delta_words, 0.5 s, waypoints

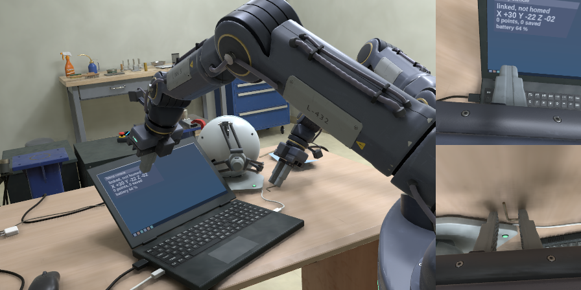R 141 493 1257, -56 79 -25, 39 -1 -92, 25. L -191 300 923, -41 82 41, 71 0 71, 0. Camera 1262, -2 27 96, 100 8 0

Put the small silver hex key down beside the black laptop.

R left 1 down 3 away 1 tipaway 0 L right 0
